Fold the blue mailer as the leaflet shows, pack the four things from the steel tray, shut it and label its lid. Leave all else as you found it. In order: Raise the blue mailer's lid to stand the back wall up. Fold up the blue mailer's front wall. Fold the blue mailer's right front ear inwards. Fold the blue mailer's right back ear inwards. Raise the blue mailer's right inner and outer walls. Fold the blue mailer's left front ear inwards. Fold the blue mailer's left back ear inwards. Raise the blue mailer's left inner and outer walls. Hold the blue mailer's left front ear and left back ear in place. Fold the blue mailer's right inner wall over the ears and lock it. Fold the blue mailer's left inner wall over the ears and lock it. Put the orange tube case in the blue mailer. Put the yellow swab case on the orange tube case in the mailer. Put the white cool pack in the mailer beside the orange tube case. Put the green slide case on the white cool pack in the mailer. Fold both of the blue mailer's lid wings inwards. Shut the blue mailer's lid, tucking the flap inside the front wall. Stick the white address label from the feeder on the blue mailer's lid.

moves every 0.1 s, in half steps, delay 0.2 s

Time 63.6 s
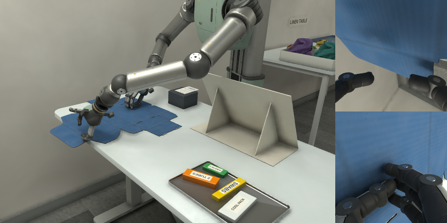C523 R456648624450574455445433451000t500498642i523501645m500510649r477501646e497581736 L414642539439576523538553425040t500530629i523401632m500472630r477399631e531568525

R502506504t500502499m500489496r500498499
Rt500504498i500498499m500488495r500498499
R502504502t500502500i500497500m500487496r500496500 L504498498
R500500498t500498501i500499501m500489497r500498500 L508500494500498500500
R500496496 L510500491500496500500
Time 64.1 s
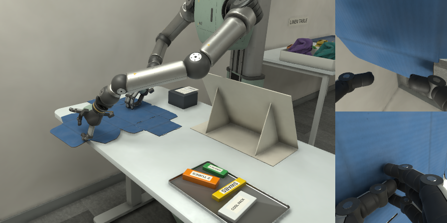C523 R456648624450574455445433451000t500499642i523500645m500510649r477501645e497581737 L414642539439576523538553425040t500530629i523401632m500472630r477399631e531568525

R498496496t500497501i500503501m500493497r500503500 L508500492
R498494494t500499501 L508498494500498500500
R498494494t500501500i500502500m500493497r500502501 L510498491500496500500
R500494492t500505498i500499499m500492496r500499500 L510500491
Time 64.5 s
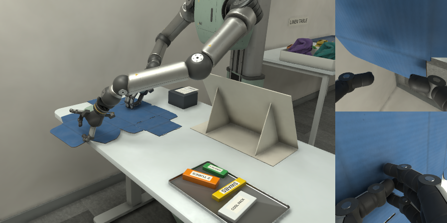C523 R456647623450574455445433450000t500495643i523500646m500508649r477500645e497581736 L415643537439576521540553425040t500530629i523401632m500472630r477399631e532568524

R500494492t500506497r500498499 L510500491
R498494494 L508500494500498500500
R498496492t500506497i500498499m500491496 L508500494500496500500
R497498490t500508496i500498499m500490495r500498499 L508502496
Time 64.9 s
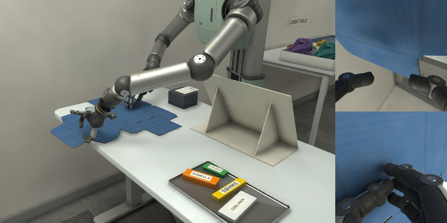C523 R455646621450574455445433450000t500495643i523500645m500508648r477500645e496582735 L417643535438576520541553426040t500530629i523401632m500472630r477399631e534569523

R495498490t500508496i500498499 L508504496
R495498490t500509496i500498499m500489495r500498499 L506502496500498502500
R497498490t500509496m500488495r500498499 L506504494
R497498490t500509495i500498499 L506506498
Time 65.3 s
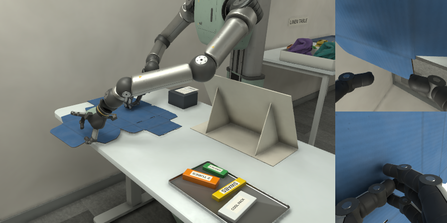C523 R454646619450574456445433450000t500497643i523498644m500508648r477498644e496583733 L418644533438576519543553427040t500530629i523401632m500472630r477399631e536569522

R497498490t500510495m500487494r500498499 L504508500
R497498490t500509495 L502510502
R498498492t500510494i500499499m500486494 L502512500
R498500492 L502510500
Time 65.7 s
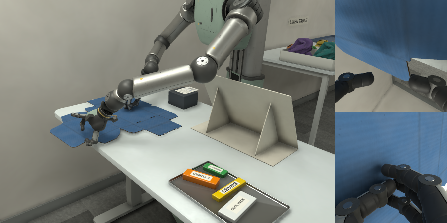C523 R453645617450574455445433450000t500498642i523497643m500509648r477497643e495584731 L418646533437576519543554427040t500530629i523401632m500472630r477399631e536570522

R498500492t500511494i500498500m500485494r500499500 L502510502
R498502492t500512493i500498499m500484493r500498499 L502510502
R498502492t500513493i500498499r500498499 L502510500
R500502492t500510495i500500499m500485494r500499500 L502510500
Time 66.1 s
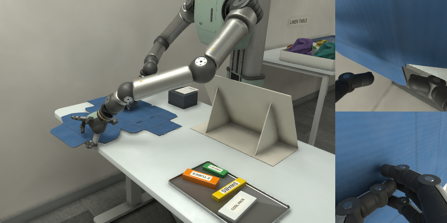C523 R452646615450574455445433450000t500499642i523496643m500509648r477496643e495585729 L418649533437576519543553427040t500530629i523401632m500472630r477399631e536571523

R500502494t500510494m500484493 L502508500
R500504494t500510494 L502508500
R502506494m500484493 L502508502
R502506494t500511493i500499500r500499499 L500510504
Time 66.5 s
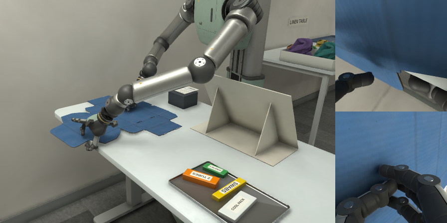C523 R451646614450575456445433450000t500499642i523495642m500510649r477495643e494586727 L418651532437576519543554427040t500530629i523401632m500472630r477399631e535572525

R500506496t500512492i500496499m500480492r500496498 L500508502
Rt500509495i500498501m500483493r500499500
R502500502t500505498i500501502m500485495r500501502 L502498500
Rt500501500i500503503m500487496r500504503
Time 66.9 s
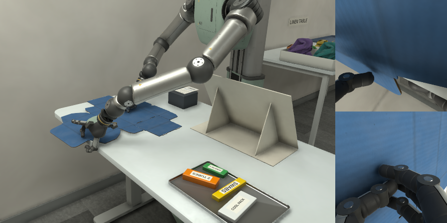C523 R451647612450574455445433450000t500500641i523494642m500510649r477494642e494586725 L418653533437576519543553427040t500530629i523401632m500472630r477399631e534572526

Rt500498501i500505503m500489496r500505503 Lt500499500
hold
Rm500490496
Rt500498501i500506501m500495497r500505501 L502498502
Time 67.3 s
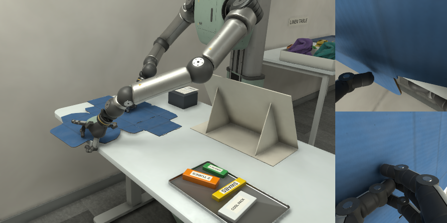C523 R451647612450574455445433450000t500497643i523496644m500508649r477497645e494586726 L418653532437576519543553427040t500530629i523401632m500472630r477399631e534572526

Ri500505501m500494497
Rt500500501i500503500
R502504502t500503498i500499499m500491496r500500499
R502508502t500505498i500497499r500498499
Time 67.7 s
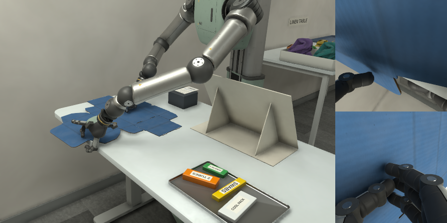C523 R451647612450574455445433450000t500496643i523502646m500509649r477502646e494586726 L418653532437576519543553427040t500529629i523401632m500472630r477399631e534572526

Rm500490496r500497499
R500506502t500505498i500497499m500489495r500497499
R500508502t500505498
Rt500502500i500496500m500487496r500497500
R500508502t500499501i500498501m500488497r500499501
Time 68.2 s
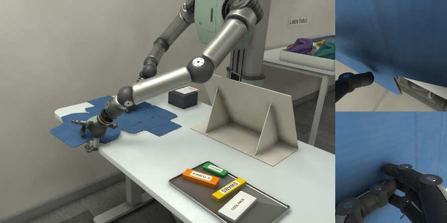C523 R451648612450574455445433450000t500498642i523500645m500510649r477500645e494586726 L418653532437576519543553427040t500529629i523401632m500472630r477399631e534572526

hold
Ri500499500m500489496
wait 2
L500498502t500501500
R500512502 L496498506
L492498508
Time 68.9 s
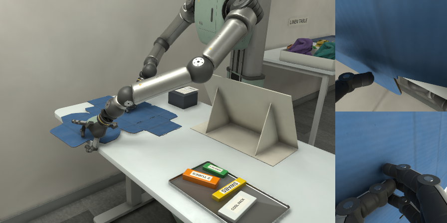C523 R451647612450574455445433451000t500498643i523498645m500509650r477498645e494586726 L418653533437576519543553427040t500529629i523401632m500472630r477399631e534572526

R500510502 L490500509
L490500509
L490498507t500499500
L490496507
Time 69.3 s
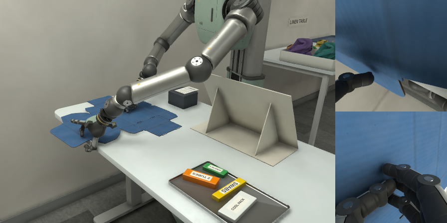C523 R451647612450574455445433451000t500498643i523498645m500509650r477498645e494586726 L416653534437576519543553427041t500530629i523401632m500472630r477399631e532572528

L490496509
L492496508
L492496508
L490498509
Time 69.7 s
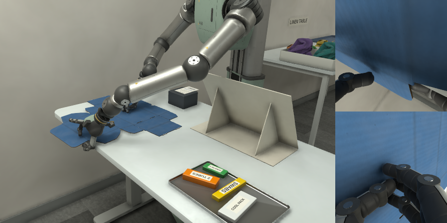C523 R451647612450574455445433451000t500498643i523498645m500509650r477498645e494586726 L414653536437576519543554427040t500530629i523401632m500472630r477399631e530571530

L492498508
L492498508
L492498506
L492498506
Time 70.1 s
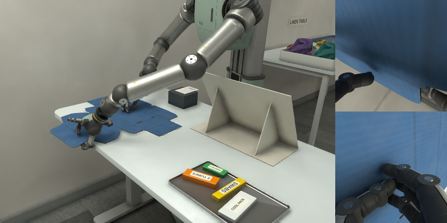C523 R451647612450574455445433451000t500498643i523498645m500509650r477498645e494586726 L412653537437576519543553427040t500530629i523401632m500472630r477399631e527571532

L494498506
L496498504
hold
hold
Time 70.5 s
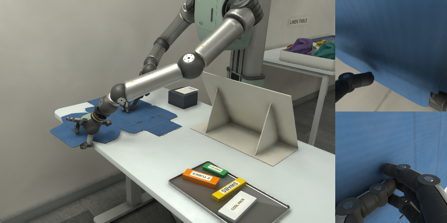C523 R451647612450574455445433451000t500498643i523498645m500509650r477498645e494586726 L410653539437576519543553427040t500530629i523401632m500472630r477399631e525570534

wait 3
L502500500
hold
hold
L500478500498500498500
L500460500
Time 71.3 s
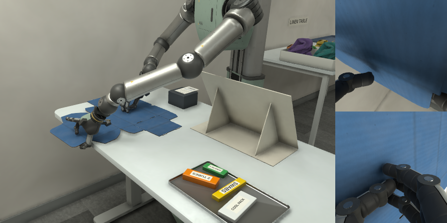C523 R451647612450574455445433451000t500498643i523498645m500509650r477498645e494586726 L410653539437576519543553427040t500530629i523401632m500472630r477399631e525570534

L500450500
L502452500
L502452502
L504450502
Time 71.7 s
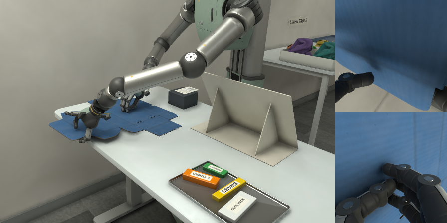C523 R451647612450574455445433451000t500498643i523498645m500509650r477498645e494586726 L410645539438576518543552427040t500530629i523401632m500472630r477399631e527569530

L504448504
L504448502
L506452504
L508452506
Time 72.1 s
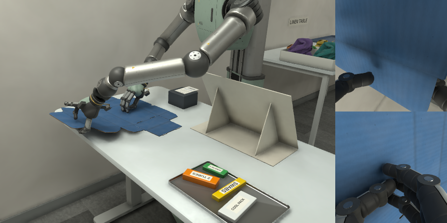C523 R451647612450574455445433451000t500498643i523498645m500509650r477498645e494586726 L410634539438576518543552427040t500530629i523401632m500472630r477399631e529566525

L511452509t500500499
L511456511
L513454513
L515454515
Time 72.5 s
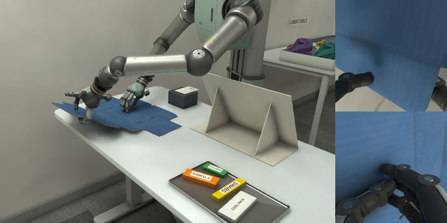C523 R451647612450574455445433451000t500498643i523498645m500509650r477498645e494586726 L412624541438576518543552427040t500530629i523401632m500472630r477399631e531564522

L515454515
L517454515
L519454517
L521456517
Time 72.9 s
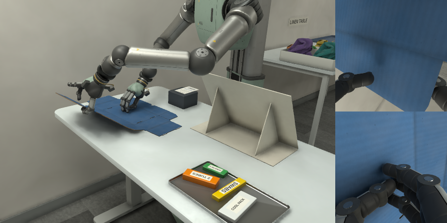C523 R451647612450574455445433451000t500498643i523498645m500509650r477498645e494586726 L415614544438576518543553427041t500531629i523401632m500472630r477399631e534562519

L521458519t500498499
L521460519e501484490
L521460521
L521462521
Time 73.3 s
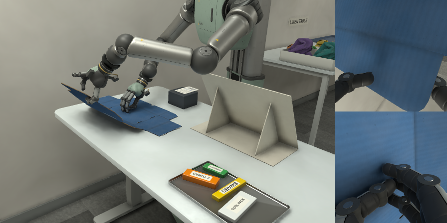C523 R451647612450574455445433451000t500498643i523498645m500509650r477498645e494586726 L419605548438576518543553427041t500530629i523401632m500472630r477399631e536561516

L513476515
L504490506t500498500
hold
hold
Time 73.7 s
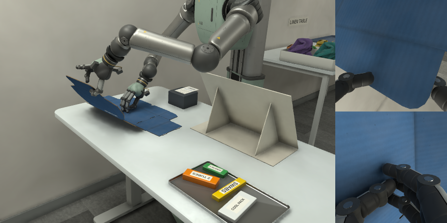C523 R451647612450574455445433451000t500498643i523498645m500509650r477498645e494586726 L423599551438576518543553427040t500530629i523401632m500472630r477399631e536558514

hold
Lt500499500
L500498502
L500498504
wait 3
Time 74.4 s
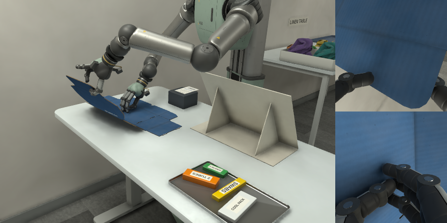C523 R451647612450574455445433451000t500498643i523498645m500509650r477498645e494586726 L422599551438576518543553427040t500529629i523401632m500472630r477399631e536558514

L513488513498500502500t500500499
L523474525496500506500
L528470528494500508500
L525472525494500506500
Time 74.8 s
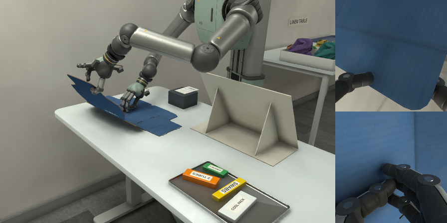C523 R451647612450574455445433451000t500498643i523498645m500509650r477498645e494586726 L424597553437576517542552426040t500529629i523401632m500472630r477399631e536558514

L526474527494500506500
L528474528492500506500
L530476528492500506500t500499500
L530476526494500506500
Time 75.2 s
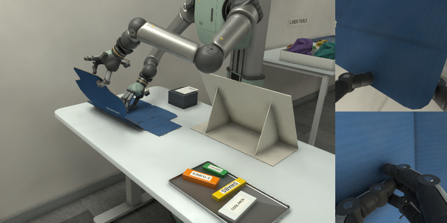C523 R451647612450574455445433451000t500498643i523498645m500509650r477498645e494586726 L430591559433573514539551424040t500530629i523401632m500472630r477399631e539559512

L530478528494500506500
L528480528492500506500
L532482530492500506500
L530484530494500506500
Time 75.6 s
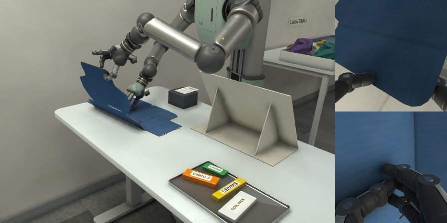C523 R451647612450574455445433451000t500498643i523498645m500509650r477498645e494586726 L436586565429570510537549421040t500530629i523401632m500472630r477399631e541559511

L519492519
L506496508498500500500
hold
hold
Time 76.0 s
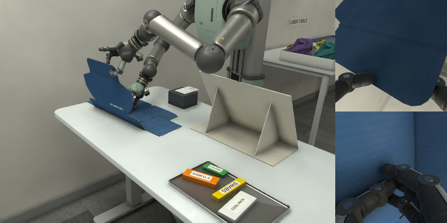C523 R451647612450574455445433451000t500498643i523498645m500509650r477498645e494586726 L440583570426567508535548419040t500530629i523401632m500472630r477399631e540559512

L502500500
hold
hold
L502500500
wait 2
R502510504
R509510510
R515510515
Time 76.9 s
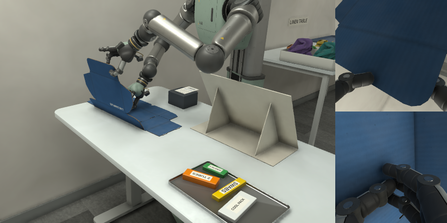C523 R451647612450574455445433451000t500498643i523498645m500509650r477498645e494586726 L440584570427567508535547419040t500529629i523401632m500472630r477399631e540558512

R519510521
R521510523
R521510521r500498499
R519510519t500495502i500503500m500494496r500503500 Lt500501500
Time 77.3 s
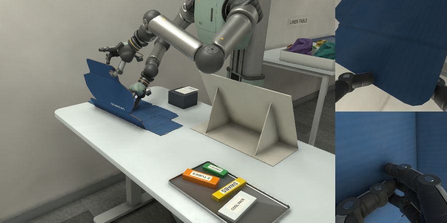C523 R453648615450574455445433451000t500498643i523500646m500509650r477500646e495586728 L440584569427568508535547419040t500529629i523401632m500472630r477399631e540559512

R513510513t500500501i500498499m500489495r500498499
Ri500497499
R504508506t500499500m500488496
Rt500499500 Lt500499500
